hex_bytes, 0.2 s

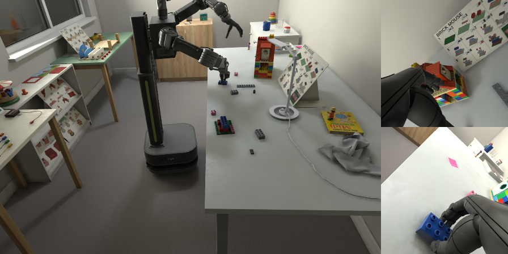R 192 767 1746, 0 100 0, 35 0 94, 26, tips 13 20 104, 20 59 105, 5 59 105, -8 34 51, -17 33 45. L 266 456 1780, 0 100 0, -100 0 -8, 81, tips 13 10 103, 18 -89 104, 3 -90 105, -11 -90 102, -24 -88 86. Base. Camera 1527, -3 55 84, 100 6 0

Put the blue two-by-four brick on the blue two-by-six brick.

7F87FE777800800800DBA7F378A83580A83881D80583781E8017FF7F17FE80E7EA800800800800800800000800800800800800800800800800800800800800800800800800800
